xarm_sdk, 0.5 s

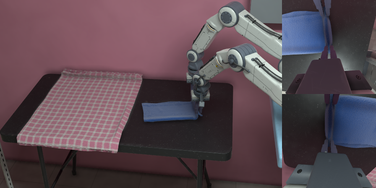R 693 -409 782, 0 0 -100, 98 20 0, 7. L 663 -293 783, 7 -31 -95, -97 -22 0, 7. Camera 562 1355 1915, 19 -83 -53, -98 -19 -5
right.set_servo_cartesian([692.9, -408.8, 781.7, 179.8, 0.1, 101.8])
right.set_gripper_position(76)
left.set_servo_cartesian([663.2, -292.9, 783.0, 179.9, -18.3, -77.0])
left.set_gripper_position(78)

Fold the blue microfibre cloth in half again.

right.set_servo_cartesian([752.6, -397.9, 840.7, 176.9, 2.0, 102.2])
right.set_gripper_position(69)
left.set_servo_cartesian([716.8, -280.8, 843.6, 184.3, -25.8, -78.2])
left.set_gripper_position(56)
